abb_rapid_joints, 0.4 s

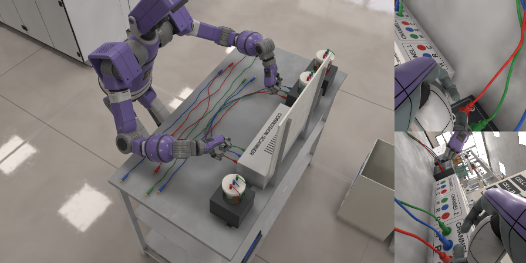R joints 49 26 -5 98 76 -65 -77, 584 -147 94, 60 26 -75, 12 91 41, 11, tips 18 28 106, 18 64 107, 7 44 70, -10 40 63. L joints 64 47 -24 96 57 -77 -78, 594 319 92, 56 41 -72, -15 90 41, 9, tips 18 -30 106, 18 -64 107, 6 -43 71, -10 -41 63. Torso joints 432. Base. Camera 1016 -927 1331, -38 51 -78, 82 57 -3
T_ROB_R: MoveAbsJ [48.5,25.9,-5.3,98.0,75.8,-64.7,-77.0], vmax, fine, tool0;
T_ROB_R: g_MoveTo 10.5;
T_ROB_R: Set_thumb [17.7,28.3,106.3];
T_ROB_R: Set_index [17.7,63.9,107.2];
T_ROB_R: Set_middle [6.7,43.8,70.0];
T_ROB_R: Set_ring [-9.9,40.1,63.2];
T_ROB_L: MoveAbsJ [63.6,47.0,-23.9,96.3,56.6,-77.5,-78.3], vmax, fine, tool0;
T_ROB_L: g_MoveTo 8.7;
T_ROB_L: Set_thumb [18.1,-29.9,105.6];
T_ROB_L: Set_index [18.2,-64.3,107.1];
T_ROB_L: Set_middle [6.2,-42.9,70.9];
T_ROB_L: Set_ring [-10.0,-40.5,63.3];
Set_torso [432.1];
Set_base [0.0,0.0,0.0];

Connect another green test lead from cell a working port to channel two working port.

T_ROB_R: MoveAbsJ [32.1,32.5,7.7,120.0,63.1,-67.0,-45.1], vmax, fine, tool0;
T_ROB_R: g_MoveTo 9.7;
T_ROB_R: Set_thumb [17.7,29.5,106.4];
T_ROB_R: Set_index [17.4,63.7,107.2];
T_ROB_R: Set_middle [6.7,43.6,73.6];
T_ROB_R: Set_ring [-9.9,40.1,65.6];
T_ROB_L: MoveAbsJ [50.2,53.4,-13.7,113.8,54.0,-78.8,-45.2], vmax, fine, tool0;
T_ROB_L: g_MoveTo 9.1;
T_ROB_L: Set_thumb [18.4,-29.9,105.3];
T_ROB_L: Set_index [17.2,-64.3,108.1];
T_ROB_L: Set_middle [5.9,-43.4,73.8];
T_ROB_L: Set_ring [-10.1,-40.4,65.0];
